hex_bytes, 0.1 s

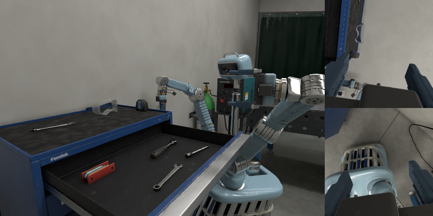R -4 296 1381, 0 100 0, -15 0 99, 94. L 234 64 655, -91 0 41, 0 -100 -1, 94. Camera 1190, 0 19 98, 100 2 0

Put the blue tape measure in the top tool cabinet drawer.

7FF7FC7B88008008000007FF847804800800800000
